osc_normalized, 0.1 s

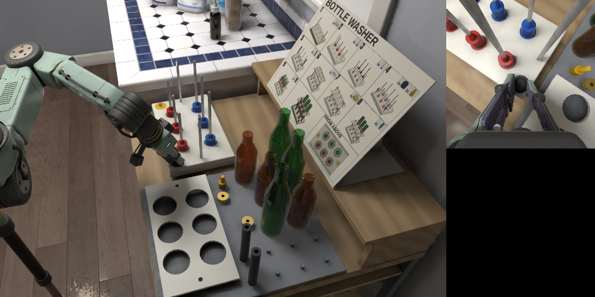R 593 137 866, 35 25 -90, 56 -83 -1, 22. Base. Camera 526 -566 1582, 20 68 -70, 96 -27 1

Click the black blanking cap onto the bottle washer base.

[0.000, 0.000, 0.000, 0.000, 0.000, 0.000, 0.79, 0.000, 0.000, 0.000]
